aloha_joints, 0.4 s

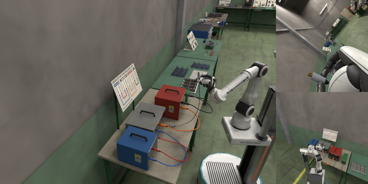R joints -34 -10 122 -137 143 146, 474 -59 550, 75 -66 -2, -66 -75 1, 4, tips 24 48 154, 26 82 155, 9 64 89, -14 61 79, -31 60 72. Torso joints 559. Base. Camera 798 1454 1318, 10 -85 -52, -99 -10 -3
[-0.596, -0.173, 2.130, -2.391, 2.495, 2.554, 0.03, 0.024, 0.048, 0.154, 0.026, 0.082, 0.155, 0.009, 0.064, 0.089, -0.014, 0.061, 0.079, -0.031, 0.060, 0.072, 0.559, 0.000, 0.000, 0.000]

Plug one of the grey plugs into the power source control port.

[-0.553, -0.210, 2.244, -2.079, 2.353, 2.607, 0.00, 0.028, 0.067, 0.145, 0.030, 0.063, 0.144, 0.009, 0.064, 0.089, -0.014, 0.061, 0.079, -0.030, 0.059, 0.072, 0.559, 0.000, 0.000, 0.000]
